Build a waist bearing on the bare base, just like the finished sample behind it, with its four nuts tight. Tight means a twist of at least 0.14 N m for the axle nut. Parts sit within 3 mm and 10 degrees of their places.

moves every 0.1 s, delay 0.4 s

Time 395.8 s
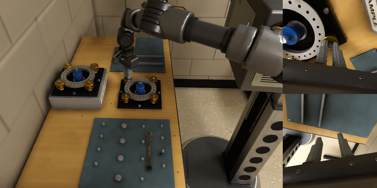C543 R530647532500600500459500591035e569559575 L489673463500600500434500575012e518577414

hold
hold
hold
hold
L500500499500488500500
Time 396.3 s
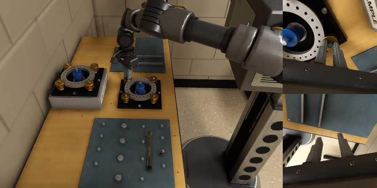C543 R530647532500600499459500591035e569559575 L489672463500600500434500575021e517576413

L500500499500466500500
L500500500500450500500
L500500500500445500500
L501500499500445500500
L501500499500444500500
L500500499500444500500
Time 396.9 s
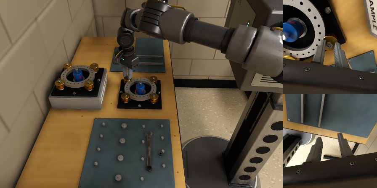C543 R530647532500600499459500591035e569559575 L489672463500600500414500552021e517579412

L500500500500444500500e501503501
L500500500500444500500e501498501
L500500500500444500500e500498501
L500500499500443500500e500501500
L500499499500443500500e500501499
